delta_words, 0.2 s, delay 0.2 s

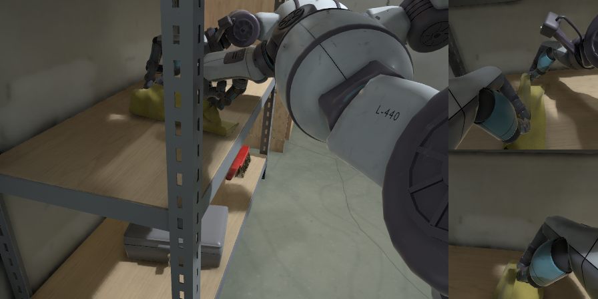R -163 238 798, -47 80 -38, -86 -31 41, 0, tips 19 47 154, 25 63 155, 9 56 79. L -7 245 711, -14 86 49, 98 19 -6, 0, tips 21 -48 152, 26 -65 154, 9 -56 78. Camera 757, 2 45 89, 100 -4 0

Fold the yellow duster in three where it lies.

R right 9 down 15 away 17 tipaway 4 cw 1t504521493i503482493m500500500 L right 6 down 13 away 14 tipnear 7 ccw 1 tipleft 1 open 1t502488496i501512496m500500501
